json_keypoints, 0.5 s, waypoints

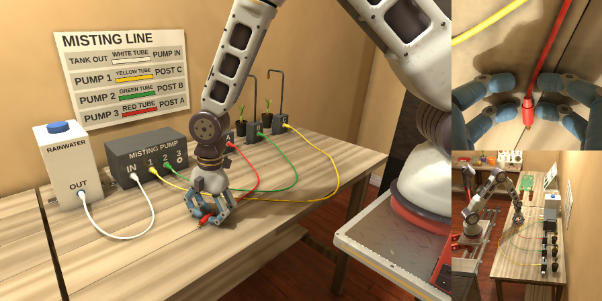R 668 321 1, 2 5 -100, -93 -36 -4, 21, tips 19 -19 131, 18 18 130, -18 18 131, -18 -18 131. Base. Camera 205 622 443, 72 -56 -42, -62 -78 -2
{"arm": {"points": [665.0, 315.5, 120.7, 686.8, 328.6, 1.6, 648.4, 313.9, 0.1], "thumb": [18.8, -18.7, 131.1], "index": [18.4, 18.5, 130.3], "middle": [-18.4, 18.2, 130.6], "ring": [-18.4, -18.4, 130.7]}, "base": [0.0, 0.0, 0.000]}

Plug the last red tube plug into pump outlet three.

{"arm": {"points": [665.0, 315.6, 120.9, 679.5, 325.9, 1.5, 655.8, 316.8, 0.5], "thumb": [18.8, -12.4, 130.3], "index": [18.4, 9.2, 130.3], "middle": [-18.4, 10.2, 130.6], "ring": [-18.4, -10.1, 130.7]}, "base": [0.0, 0.1, 0.000]}
